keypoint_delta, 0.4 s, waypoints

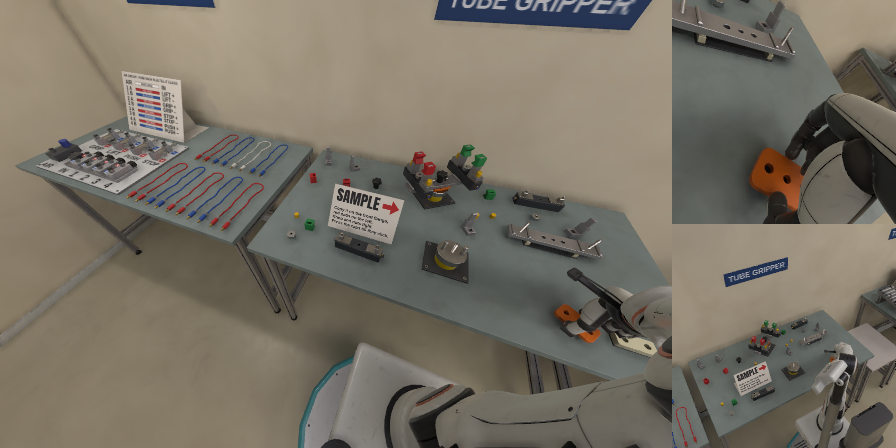R 639 624 198, -1 100 0, 89 1 46, 28, tips 23 32 157, 23 101 158, 9 62 99, -15 58 88, -31 57 80. Base. Camera 643, 0 76 65, 100 0 0

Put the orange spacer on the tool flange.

R461452539516499504486499497t501505498i501495498m500501496r500502497l500500497
